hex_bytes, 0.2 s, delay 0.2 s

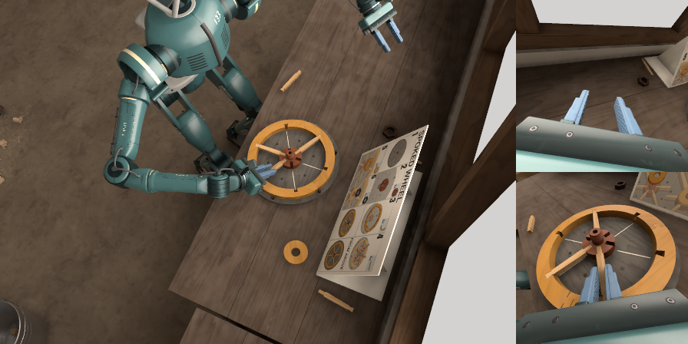R -115 1238 601, 65 59 48, 59 0 -80, 12. L 299 1143 985, 51 58 -64, -79 0 -62, 46. Base. Camera 2081, -11 90 43, 99 12 0

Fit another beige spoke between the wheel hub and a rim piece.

7EF80080C800800800FFF80080080080080080095E800800800
